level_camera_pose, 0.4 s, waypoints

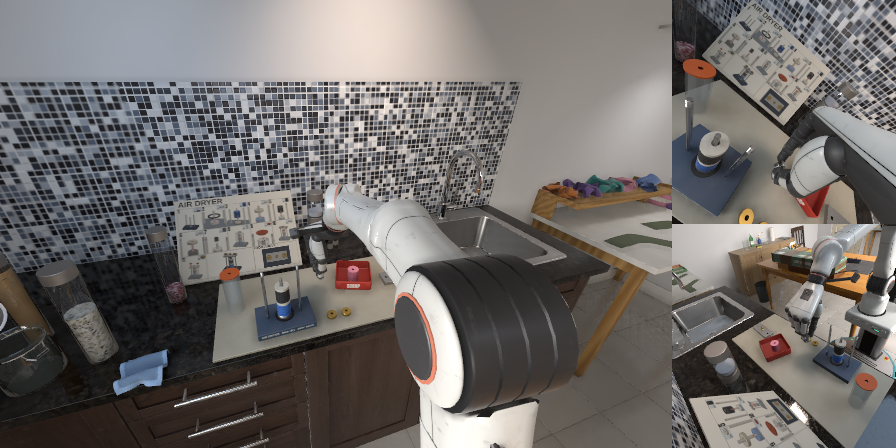R -53 495 665, 0 100 0, -40 0 92, 3, tips 21 48 176, 23 81 178, 9 64 89, -14 61 80, -31 59 73. Camera 618, 0 46 89, 100 0 0
R487624416500600500460500592003t500500500i500500500m500500500r500500500l500500500

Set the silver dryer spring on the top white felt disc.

R481602413500600500455500589000t501510497i501491497m500499500l501499501
